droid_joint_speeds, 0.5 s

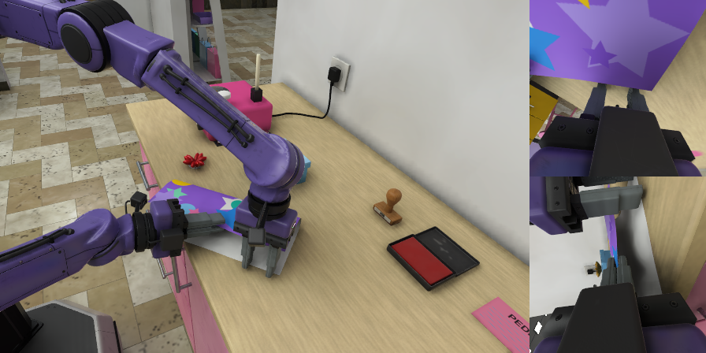R joints 56 8 84 78 -46 39 -7, 556 182 39, 72 66 -19, -2 -26 -97, 5. L joints 96 -9 -3 34 33 -72 108, 661 136 15, -1 -14 -99, 100 -8 0, 36. Torso joints 790. Camera 759 -252 517, -20 77 -60, 95 30 7

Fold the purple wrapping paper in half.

[0.00, 0.00, 0.00, 0.00, 0.00, 0.00, 0.00, 0.99, 0.00, 0.00, 0.00, 0.00, 0.00, 0.00, 0.00, 0.62, 0.000]
